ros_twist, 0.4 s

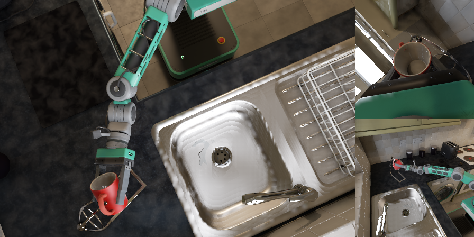R 711 -619 188, 85 -48 20, -34 -81 -48, 77. Camera 666 -381 1018, -10 4 -99, 40 91 0

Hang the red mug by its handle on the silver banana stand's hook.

twist: {linear: {x: 0.010, y: -0.023, z: -0.033}, angular: {x: 0.00, y: 0.00, z: 0.00}}
gripper: {position: 0.040}
